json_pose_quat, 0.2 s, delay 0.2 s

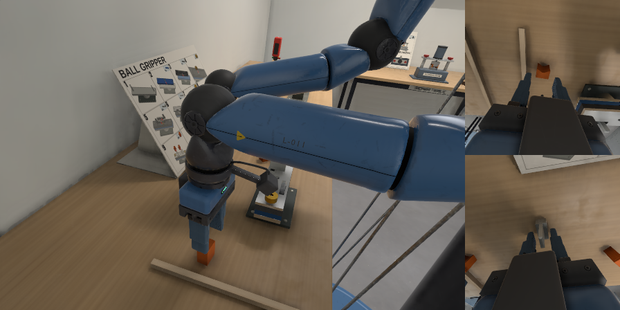R 467 -50 35, 0 0 -100, 4 -100 0, 32. L 407 166 70, 0 0 -100, -12 -99 0, 45. Base. Camera 292 459 426, 23 -82 -52, -95 -30 6
{"right": {"position": [0.467, -0.050, 0.035], "rotation": [0.001, 1.000, 0.022, 0.001], "gripper": 0.032}, "left": {"position": [0.407, 0.166, 0.070], "rotation": [0.002, 0.998, -0.059, -0.001], "gripper": 0.045}, "base": [0.000, 0.000, 0.000]}

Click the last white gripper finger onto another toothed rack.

{"right": {"position": [0.467, -0.051, 0.018], "rotation": [-0.004, 1.000, 0.018, -0.002]}, "left": {"gripper": 0.046}}
